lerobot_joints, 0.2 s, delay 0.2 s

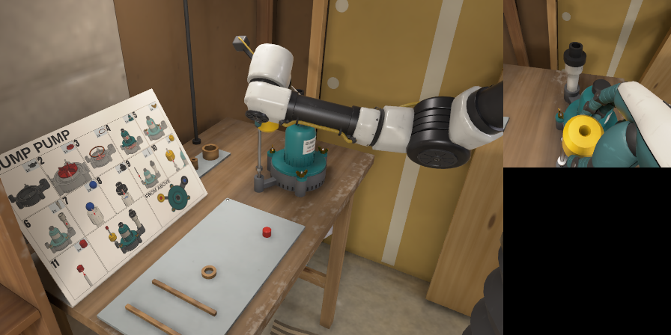R joints 18 38 80 -9 -99 126, 413 -629 1019, 34 -30 -89, -66 -75 0, 45, tips 15 15 124, 24 75 126, 6 75 125, -10 43 56, -22 42 51. Torso joints 462. Base. Camera 373 227 1410, 8 -85 -52, -100 -10 0
{"j1.pos": 18.1, "j2.pos": 38.0, "j3.pos": 79.6, "j4.pos": -9.3, "j5.pos": -99.5, "j6.pos": 126.0, "grip.pos": 47, "thumb_x.pos": 15.3, "thumb_y.pos": 14.8, "thumb_z.pos": 124.3, "index_x.pos": 23.6, "index_y.pos": 74.7, "index_z.pos": 125.7, "middle_x.pos": 6.0, "middle_y.pos": 75.1, "middle_z.pos": 125.5, "ring_x.pos": -10.1, "ring_y.pos": 43.4, "ring_z.pos": 55.6, "little_x.pos": -21.9, "little_y.pos": 41.5, "little_z.pos": 50.7, "t1.pos": 462.4, "forward.pos": 0.0, "left.pos": 0.0, "turn_left.pos": 0.0}

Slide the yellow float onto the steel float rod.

{"j1.pos": 24.2, "j2.pos": 36.1, "j3.pos": 69.6, "j4.pos": -12.7, "j5.pos": -94.1, "j6.pos": 122.9, "grip.pos": 31, "thumb_x.pos": 16.2, "thumb_y.pos": 29.2, "thumb_z.pos": 122.3, "index_x.pos": 22.8, "index_y.pos": 67.8, "index_z.pos": 124.6, "middle_x.pos": 6.0, "middle_y.pos": 67.2, "middle_z.pos": 123.7, "ring_x.pos": -10.2, "ring_y.pos": 43.7, "ring_z.pos": 55.4, "little_x.pos": -21.5, "little_y.pos": 41.5, "little_z.pos": 50.6, "t1.pos": 462.4, "forward.pos": 0.0, "left.pos": 0.0, "turn_left.pos": 0.0}
